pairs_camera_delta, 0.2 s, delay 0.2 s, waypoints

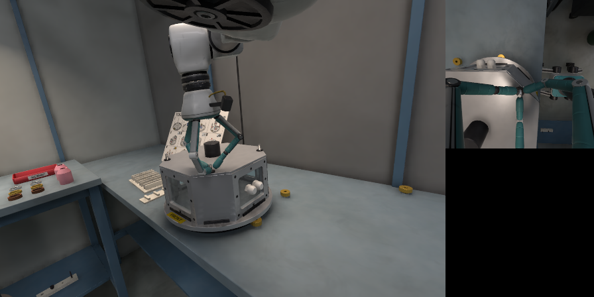R -26 71 484, 14 96 26, -95 20 -22, 15, tips 0 -12 166, 13 7 168, -12 7 167. Base. Camera 328, -10 -96 -25

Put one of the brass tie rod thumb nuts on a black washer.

position x=-4 y=-38 z=-10 rotation rx=+0.4 ry=-0.1 rz=-0.4 grip=+19 thumb thumb_x=+0 thumb_y=-10 thumb_z=+1 index index_x=+7 index_y=+5 index_z=+0 middle middle_x=-8 middle_y=+5 middle_z=+0 | base forward=+0 left=+0 turn_left=-0.1
